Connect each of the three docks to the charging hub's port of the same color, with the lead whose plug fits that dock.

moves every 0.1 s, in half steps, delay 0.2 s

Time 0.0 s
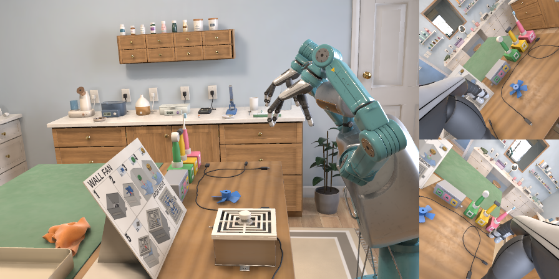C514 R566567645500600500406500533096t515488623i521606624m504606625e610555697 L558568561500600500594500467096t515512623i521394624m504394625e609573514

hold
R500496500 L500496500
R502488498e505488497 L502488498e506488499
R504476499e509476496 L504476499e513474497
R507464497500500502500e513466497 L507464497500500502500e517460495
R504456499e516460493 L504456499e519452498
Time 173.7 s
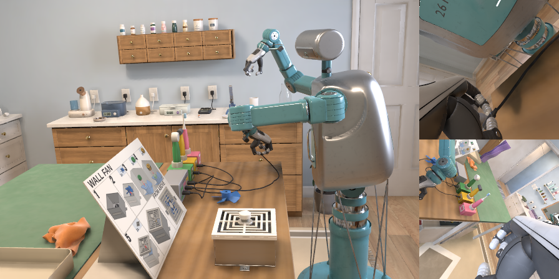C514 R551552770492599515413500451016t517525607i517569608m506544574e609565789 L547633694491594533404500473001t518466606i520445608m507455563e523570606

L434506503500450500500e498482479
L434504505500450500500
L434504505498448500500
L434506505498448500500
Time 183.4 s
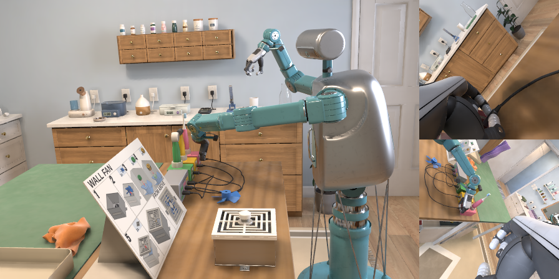C514 R552552770492599515413500451016t517525607i517569608m506544574e609564789 L483638700487599502481499402000t523464606i519446608m506455562e528577624

L495496495
L501498496
L505498495
L509496496
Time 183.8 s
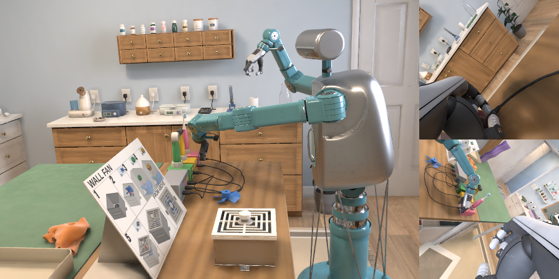C514 R551552770492599515413500451016t517525607i517569608m506544574e609564789 L483638699486599502482499402000t522464606i519446608m506455563e527576622

L511498496
L511498498
L510498500
hold
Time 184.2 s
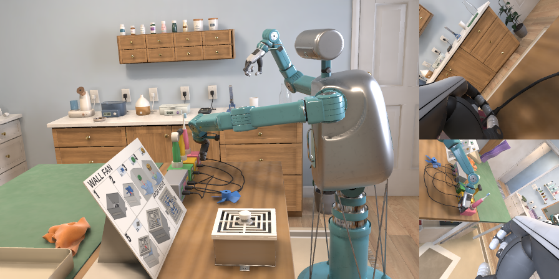C514 R550552770492599515413500451016t517525607i517569608m506544574e609564789 L484638699487599501484499401000t520464606i519445609m507455563e526575620

hold
L502498500500500500500
hold
L502498498
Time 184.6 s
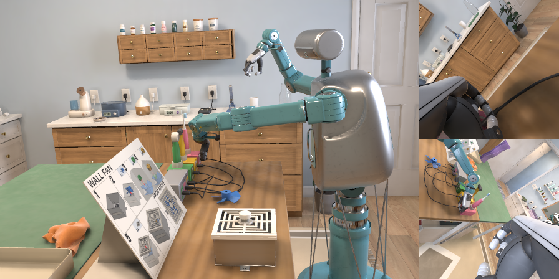C514 R551552770492599515413500451016t517525607i517569608m506544574e609564789 L484638699487599501484499401000t520464606i519445609m507455563e527576620

hold
L500500500
hold
hold
hold
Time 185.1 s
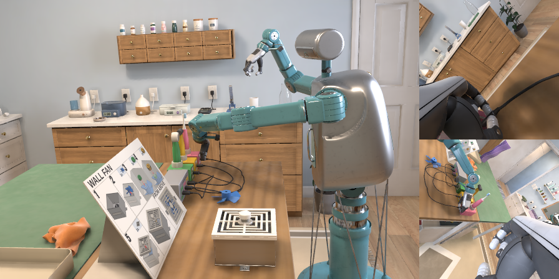C514 R551552770492599515413500451016t517525607i517569608m506544574e609564789 L484638699487599501484499401000t520464606i519445609m507455563e527576620

Lt501488494i503512492
Lt500496498i501504498
Lt500501500i500499500
Lt500502500i500499500
Lt500502500i500499499
Lt500503500i500499499
Lt499506501i499493499m500501502
Lt498505501i499492499m500501506
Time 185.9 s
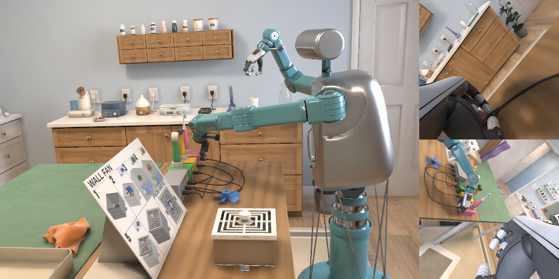C514 R551552770492599515413500451016t517525607i517569608m506544574e609564789 L484638699487599501484499401002t520466606i518443609m507455563e527576620

Lt498501500i499495499
Lt499498500i500499500m500500506
L504494501i500501500m499499505
L515478499t499499500m499499505
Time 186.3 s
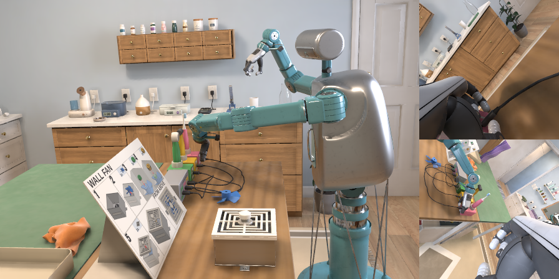C514 R551552770492599515413500451016t517525607i517569608m506544574e609564789 L484638699487599501484499401010t518471607i517436608m507456568e527576620

L527460496t499504500i500497500m500500503
L535442487500498500500t499510501i499491500
L540428476500494502500t499510500i499490500
L542416464501484506500t499507500i499493499e493412425
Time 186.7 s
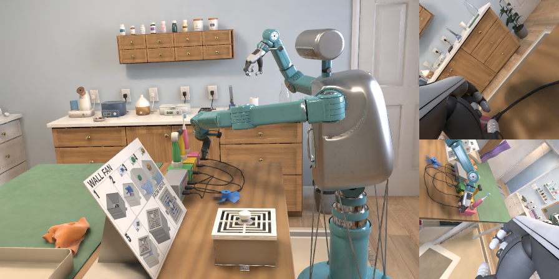C514 R551552770492599515413500451016t517525607i517569608m506544574e609564789 L488633698487599501484499401011t518471607i518434608m506456574e525570613

L547412453500476508500t499503499e505394419
L552410446502472509500e516390424
L552414446500472508500e526396432
L547424451501474506500e531412447
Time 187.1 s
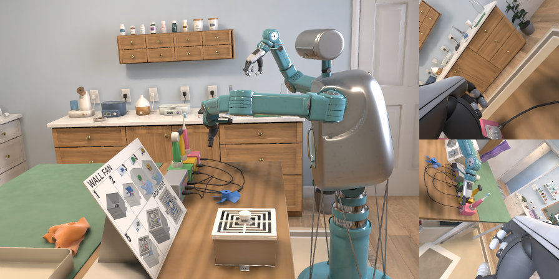C514 R551552770492599515413500451016t517525607i517569608m506544574e609564789 L496615690481598500497499400024t516480607i516426607m506456574e525550597

L540434455499478506500e531430458
L534446462499484504500e528448465
L529456469500488502500
L521468476
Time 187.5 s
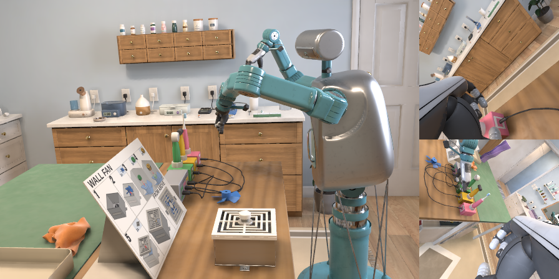C514 R551552770492599515413500451016t517525607i517569608m506544574e609564789 L505600680476597497514500401024t516480606i516425607m506456574e532534587

L514478482498496500500
L508488491
hold
hold
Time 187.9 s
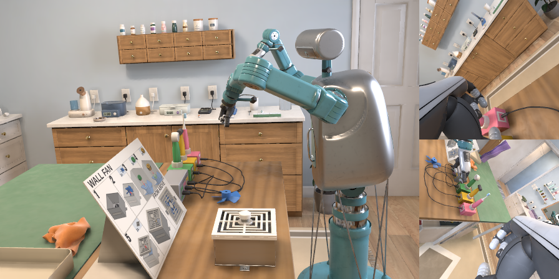C514 R551552770492599515413500451016t517525607i517569608m506544574e609564789 L509594675475597495519500402024t516480606i516425607m506456574e534531583

hold
hold
hold
hold
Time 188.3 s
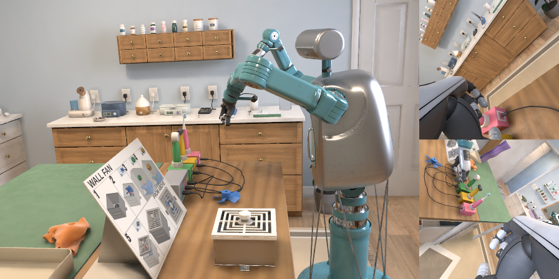C514 R551552770492599515413500451016t517525607i517569608m506544574e609564789 L509593675475597495519500402024t516480606i516425607m506456574e534531583

hold
hold
hold
hold
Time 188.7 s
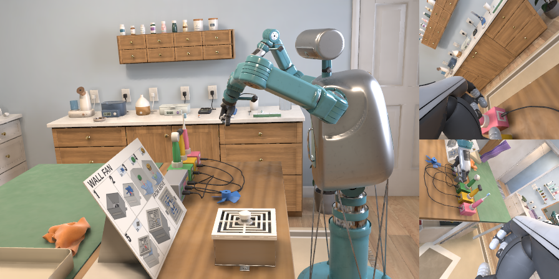C514 R551552770492599515413500451016t517525607i517569608m506544574e609564789 L509593675475597495519500402024t516480606i516425607m506456574e534531583

done
